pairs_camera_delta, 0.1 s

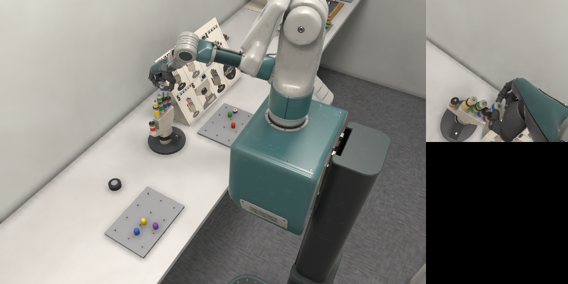R -176 -187 1302, 0 70 72, -85 -38 37, 5, tips 18 32 106, 19 60 108, 7 45 63, -10 42 56, -22 42 51. Base. Camera 1809, 0 -70 -71

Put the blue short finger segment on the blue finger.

position x=+0 y=+2 z=+2 rotation rx=+0.2 ry=-0.3 rz=+0.0 grip=-5 thumb thumb_x=+0 thumb_y=+2 thumb_z=-2 index index_x=+0 index_y=-5 index_z=-3 middle middle_x=+0 middle_y=-1 middle_z=+0 ring ring_x=+0 ring_y=+0 ring_z=+0 little little_x=+1 little_y=-1 little_z=+1 | base forward=+0 left=+0 turn_left=+0.0
